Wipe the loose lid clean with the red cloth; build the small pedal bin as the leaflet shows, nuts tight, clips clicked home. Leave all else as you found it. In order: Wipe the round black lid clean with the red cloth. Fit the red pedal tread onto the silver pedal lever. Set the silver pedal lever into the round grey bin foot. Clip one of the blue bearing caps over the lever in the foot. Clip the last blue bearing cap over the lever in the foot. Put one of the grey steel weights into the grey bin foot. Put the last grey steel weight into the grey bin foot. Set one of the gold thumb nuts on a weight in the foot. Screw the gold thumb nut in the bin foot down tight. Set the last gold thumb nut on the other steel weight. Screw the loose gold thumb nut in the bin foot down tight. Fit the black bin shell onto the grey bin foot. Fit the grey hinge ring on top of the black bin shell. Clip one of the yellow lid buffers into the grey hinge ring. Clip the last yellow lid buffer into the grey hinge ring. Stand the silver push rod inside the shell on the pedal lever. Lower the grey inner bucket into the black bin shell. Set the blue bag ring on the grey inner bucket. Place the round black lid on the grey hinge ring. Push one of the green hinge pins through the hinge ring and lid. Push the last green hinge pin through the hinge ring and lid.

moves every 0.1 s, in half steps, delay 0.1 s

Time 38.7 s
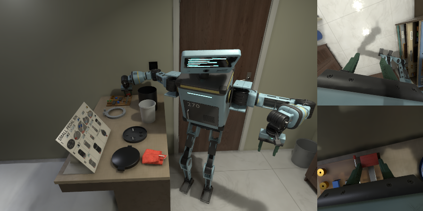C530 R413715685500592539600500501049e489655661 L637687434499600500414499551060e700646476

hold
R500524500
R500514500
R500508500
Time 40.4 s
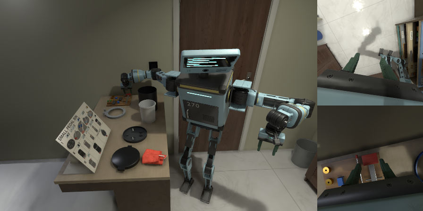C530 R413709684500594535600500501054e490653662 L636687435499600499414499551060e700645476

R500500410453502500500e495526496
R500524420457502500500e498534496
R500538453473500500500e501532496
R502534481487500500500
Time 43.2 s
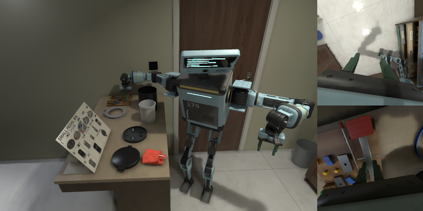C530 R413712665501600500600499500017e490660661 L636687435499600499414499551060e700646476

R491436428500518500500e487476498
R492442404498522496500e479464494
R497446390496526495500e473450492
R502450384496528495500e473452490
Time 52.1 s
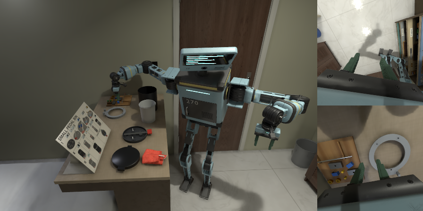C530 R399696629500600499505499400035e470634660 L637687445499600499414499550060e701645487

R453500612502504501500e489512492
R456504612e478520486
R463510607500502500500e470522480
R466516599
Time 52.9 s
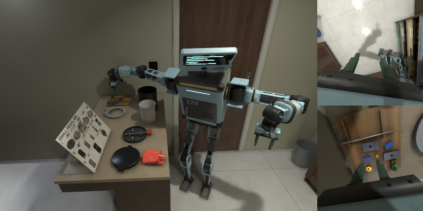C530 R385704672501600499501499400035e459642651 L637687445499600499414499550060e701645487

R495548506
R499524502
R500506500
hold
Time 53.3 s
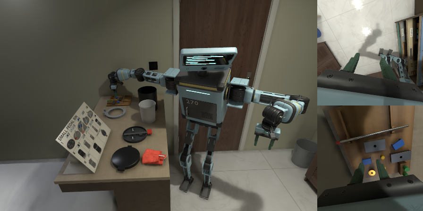C530 R384711674500600500501500400035e455647646 L637687445499600499414499550060e700645487

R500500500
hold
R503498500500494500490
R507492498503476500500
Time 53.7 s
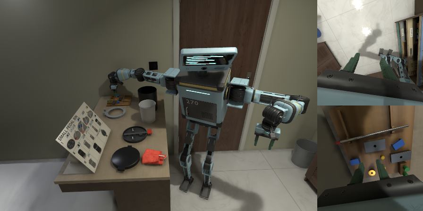C530 R384711674500600500502500400034e455647646 L637687445499600499414499550060e700645487

R510484497506458499500
R511476496508442499500
R508476499510430497500e520486523
R503482510508426496500
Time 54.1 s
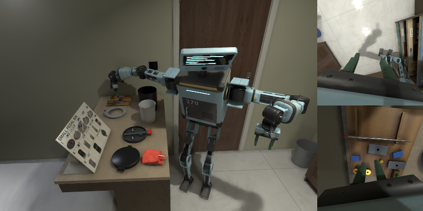C530 R386707673500600505536505407025e459643651 L637687445499600499414499550060e700645487

R497490518508428493500
R496496525509428492500
R497500528509428492500
R499504532509428492500
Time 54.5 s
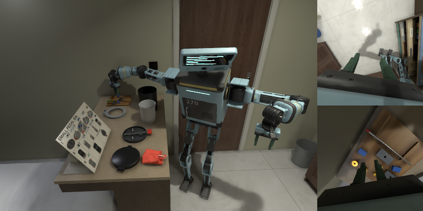C530 R385706677500599511580506440025e460642651 L637687445499600499414499550060e700646487

R500508530510428490500
R498512529508432489500
R501516526508444489500
R501520516505464494500
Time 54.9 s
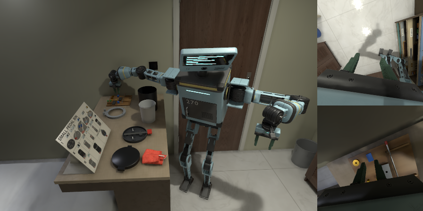C530 R385708684500598518599502488025e458643650 L637687445499600499414499550060e700646487

R501518508502482497500
hold
hold
hold
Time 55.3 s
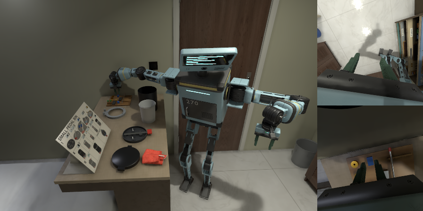C530 R386710685500598520600500501025e457645649 L637687445499600499414499550060e700646487

R501514498
R500528497502502501500
R500532497
R500526500
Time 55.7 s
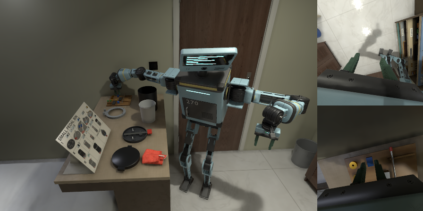C530 R386714685500598521600500500025e457646649 L637687445499600499414499550060e700646487

R500516500
Re497510500
hold
hold
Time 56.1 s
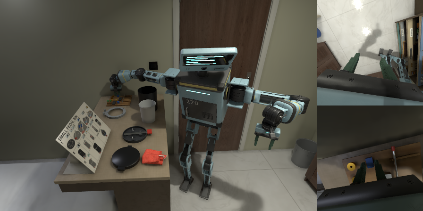C530 R385717685500598520600500500025e457648648 L637687445499600499414499550060e700645487

hold
R502498501500500500475
hold
R500500500
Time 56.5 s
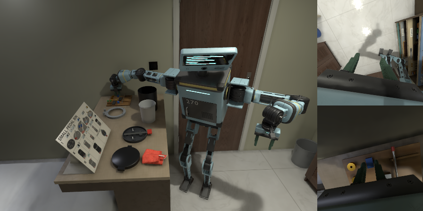C530 R386717685500598521600500500018e457648649 L637687445499600499414499550060e700645487

hold
R498496499
R498474499
R499452494500502500500
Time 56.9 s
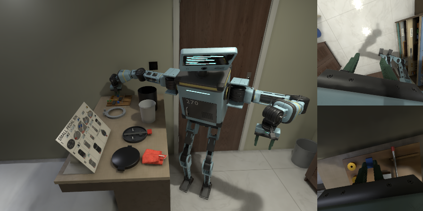C530 R385716685500598520600500500018e457648649 L637687445499600499414499550060e700645487

R494446468500508500500
R487454433497516500500
R487470400497522500500
R494484381497526500500e508490503
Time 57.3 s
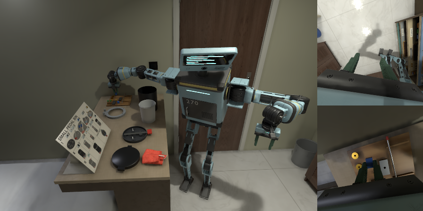C530 R384705675501598519600500491018e458642650 L637687445499600499414499550060e700645487

R506494375496530502500
R517498373496532502500
R529500374497532500500
R533502375496534499500
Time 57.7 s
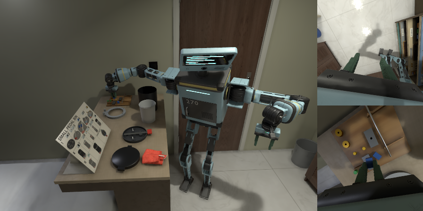C530 R387704644505598517594501467018e459639651 L637687445499600499414499550060e700645487

R541502378496534499500e497504498
R547502380497534500500e495508496
R551500381497536500500e492506491
R556500382497536498500e488506486
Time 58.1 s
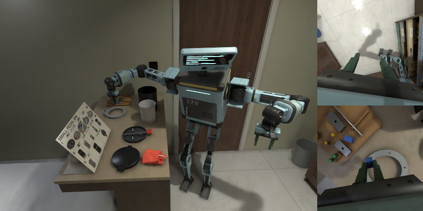C530 R395704621508599514584501447018e459640650 L637687445499600499414499550060e700645487

R558500386497536498500e486510485
R561498388498536499500
R564496388498536499500
R565494389500536497500
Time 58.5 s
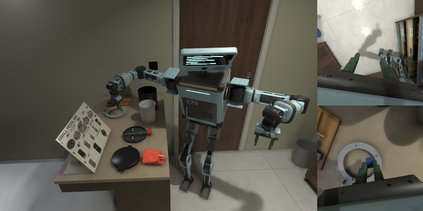C530 R408703596511599510567500426018e456641647 L637687445499600499414499550060e700645487

R569494391500534497500
R570494393500534497500
R572492394500534497500
R572490394501532496500
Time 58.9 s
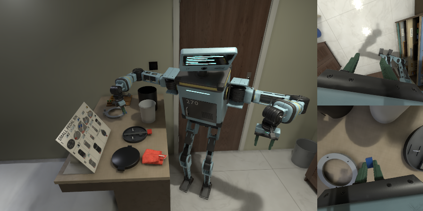C530 R423702573515599507546499411018e450643639 L637687445499600499414499550060e700645487

R571490395502532497500
R572490394501530498500
R573492395500528497500
R573494395501526496500e473516415
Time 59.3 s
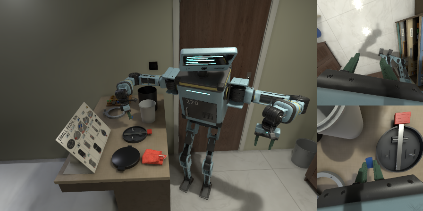C530 R439699549518598504525500403018e443648625 L637687445499600499414499550060e700645487

R571498395501522496500e477514403
R567506397501516498500e483518402
R553528415500510500500e491524416
R537546438e497522440
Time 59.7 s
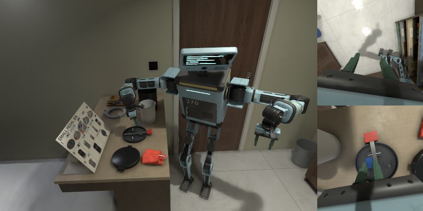C530 R455701525520598503511501401018e438653601 L637687445499600499414499550060e700645487

R517558468
R506556489
R500538500
hold
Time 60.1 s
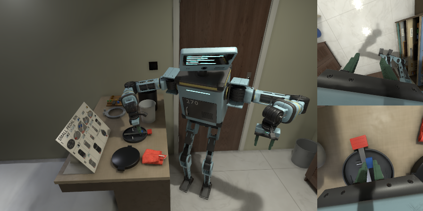C530 R458712521521598503510500401018e438657596 L637687445499600499414499550060e700645487

hold
hold
hold
R498504499500500497500
R497510500
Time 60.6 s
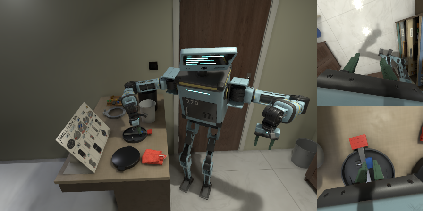C530 R458712521521598502510500401018e438657597 L637687445499600499414499550060e701645487

R497510500
R497506500
hold
R498502499
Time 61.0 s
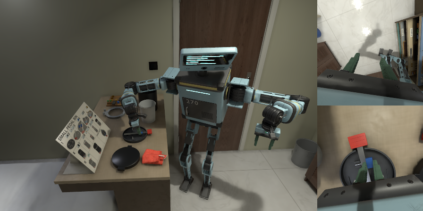C530 R457714521522598502510500401018e438658597 L637687445499600499414499550060e701645487

R501502498
R504502501
R503508502
R500512500
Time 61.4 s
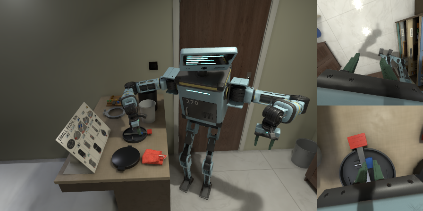C530 R457714521521598502510500401018e438658597 L637687445499600499414499550060e701645487

R500508500
R500504500
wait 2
R500506500
R500510500
R500516500
R500522500
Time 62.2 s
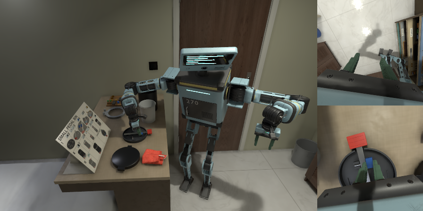C530 R457716521522598502510500401018e438658597 L637687445499600499414499550060e701645487

R500528500
R500534500
R502534501
R502532501
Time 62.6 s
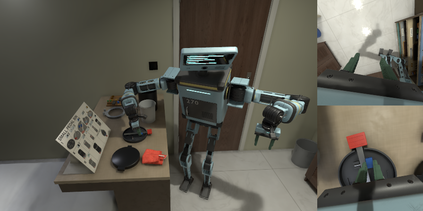C530 R457716521521598502510499401018e438659596 L637687446499600499414499550060e700645487

R502524501501500498500
R502514501
R500506500
R500502500
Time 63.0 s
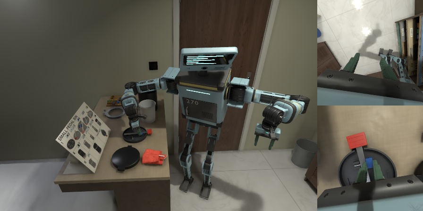C530 R457716521522598502510499401018e438659597 L637687445499600499414499550060e700645487

R500500500
hold
hold
R500500500500500500517
hold
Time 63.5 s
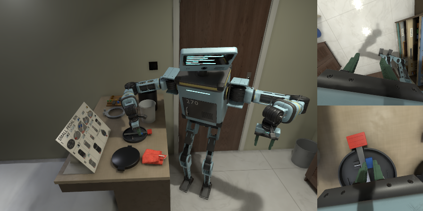C530 R457716521522598502510500401018e438659597 L637687445499600499414499550060e701645487

R500500500501500498500
R500500500
R500484500
R500456500
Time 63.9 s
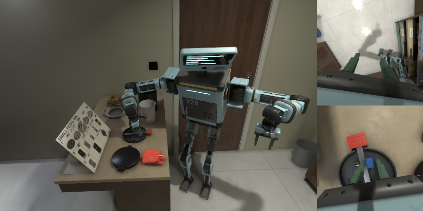C530 R457716521522598502510500401035e438659597 L637687445499600499414499550060e701645487

R492434517499498502500
R478430543499496502500
R462440571498494503500
R451458596499492504500
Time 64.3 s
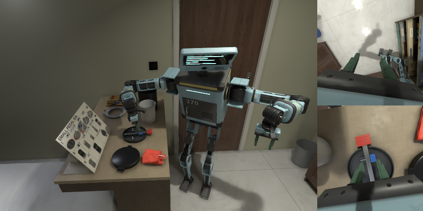C530 R455703525521598502512499401035e438654601 L637687445499600499414499550060e701645487

R445472611499490504500
R442482614499490504500
R441488616499490504500
R442492614498490506500
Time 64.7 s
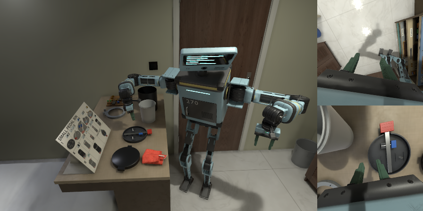C530 R443696548517598501518498402035e443648624 L637687445499600499414499550060e701645487

R442496614498490506500e549478589
R443498617498490506500
R443498617499490504500
R443500617501490506500
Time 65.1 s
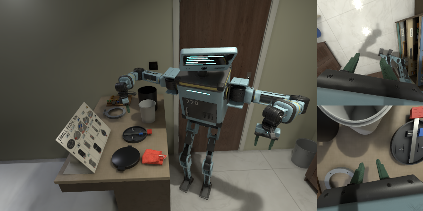C530 R430695573513599500526497403035e454642644 L637687445499600499414499550060e701645487

R442502614500488507500e549486552
R443504617500488507500e546492545
R443504617498490506500e541492536
R443504617499490504500e534494528
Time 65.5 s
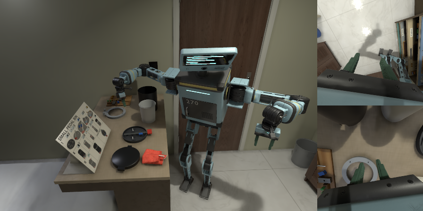C530 R418695599509600500533497406035e465639656 L637687445499600499414499550060e700645487

R441506616501490506500e524498521
R442508614500490507500e516502515
R441512616500490507500e507504508
R442518614501490506500e500506500
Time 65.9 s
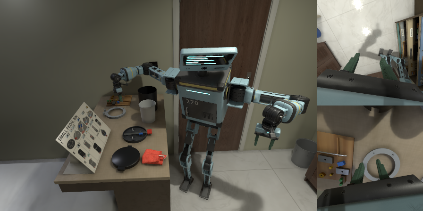C530 R404697627505600500541498409035e471639661 L637687445499600499414499550060e700645487

R445526604501490506500e490510493
R451538588501492506500e486516489
R465548564499494504500
R483554530500496503500
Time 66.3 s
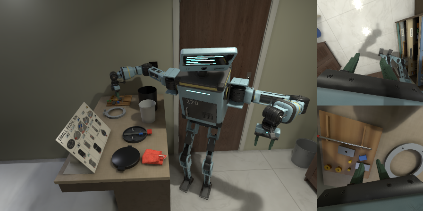C530 R394703647502600500546499411035e469641660 L637687445499600499414499550060e700645487

R494546505
hold
R500504497
hold
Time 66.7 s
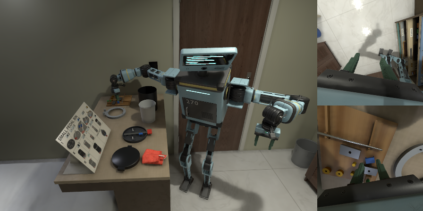C530 R392711651501600500548499412035e467643658 L637687445499600499414499550060e700645487

hold
R504510501500506500500
R508520503499512502500
R506526505
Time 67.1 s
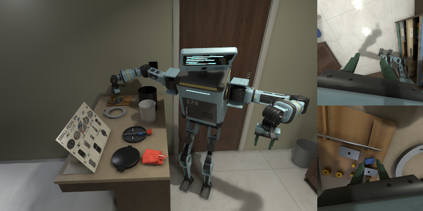C530 R392713651500600500545500411035e467643659 L637687445499600499414499550060e700645487

R502528501
R500520500
hold
hold
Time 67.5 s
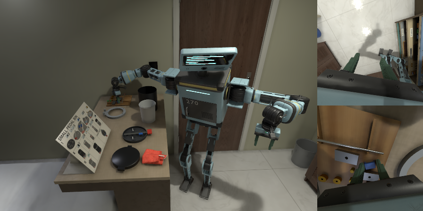C530 R393717652500600499543499410035e467644659 L637687445499600499414499550060e700645487

hold
R500500500500502500465
hold
hold
hold
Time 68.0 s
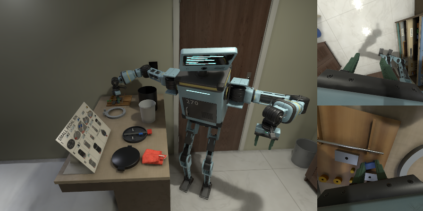C530 R393717652500600499542499409028e468644659 L637687445499600499414499550060e700645487

R498484499500498500500
R500458497
R512442481500492500500e516488512
R532440451500484500500e526486519
